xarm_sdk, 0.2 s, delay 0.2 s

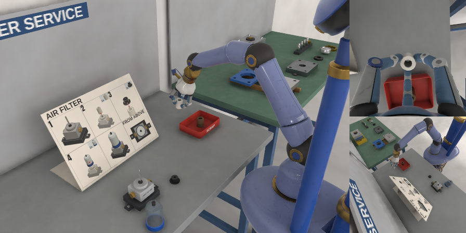R 682 45 966, 41 3 -91, -36 -91 -19, 27, tips 0 -21 146, 19 12 146, -18 11 146. Base. Camera -380 849 1699, 69 -50 -52, -60 -80 -2
arm.set_servo_cartesian([681.6, 44.8, 965.6, -168.1, -21.1, -25.8])
arm.set_gripper_position(160)
arm.move_thumb(0.0, -20.9, 145.9)
arm.move_index(18.8, 11.9, 145.9)
arm.move_middle(-18.2, 10.6, 146.4)
base.move(0.0, 0.0, 0.0)

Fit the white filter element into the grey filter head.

arm.set_servo_cartesian([594.3, 119.6, 992.6, -169.2, -19.0, -13.8])
arm.set_gripper_position(71)
arm.move_thumb(0.0, -9.9, 140.9)
arm.move_index(4.8, 0.9, 137.9)
arm.move_middle(-2.2, 1.6, 137.4)
base.move(0.0, 0.1, 0.0)
